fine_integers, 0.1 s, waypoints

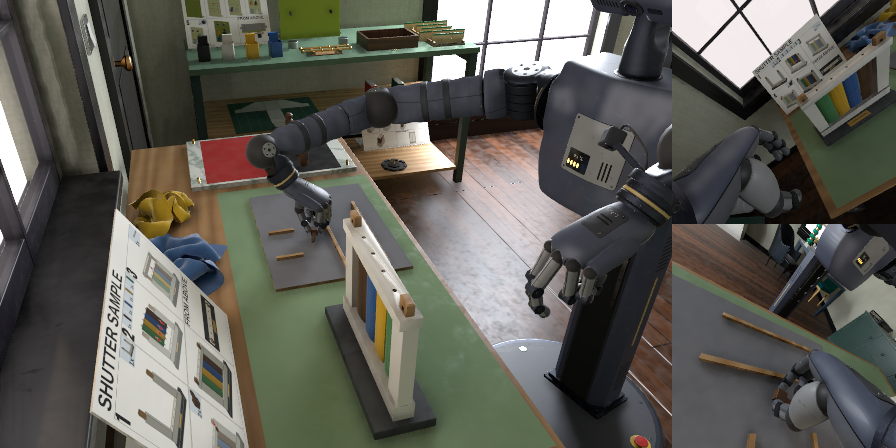R 520 -384 30, 0 1 -100, -80 60 0, 3, tips 15 33 123, 16 59 124, 6 44 69, -10 40 61, -21 41 55. L 521 262 272, 0 0 -100, -96 27 0, 50, tips 15 -14 124, 24 -79 126, 7 -79 125, -10 -40 65, -21 -39 59. Base. Camera 1043 583 718, -44 -73 -52, -86 52 0
52015,-38424,2966,-13985,28122,87,349,1506,3274,12336,1589,5851,12427,646,4394,6875,-1002,4016,6102,-2106,4082,5522,52122,26240,27249,18949,-25024,47,5032,1522,-1385,12437,2382,-7916,12557,656,-7919,12537,-952,-3986,6547,-2135,-3886,5945,0,0,0

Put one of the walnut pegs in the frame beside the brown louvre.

51117,-35828,7699,-12406,28867,76,0,1621,4620,11978,1790,4621,11984,646,4394,6575,-1002,4116,5802,-2106,4082,5322,52084,26217,27309,18949,-25026,50,5054,1531,-1355,12437,2377,-7812,12551,649,-7904,12532,-951,-3951,6492,-2070,-3888,5862,2,-2,0
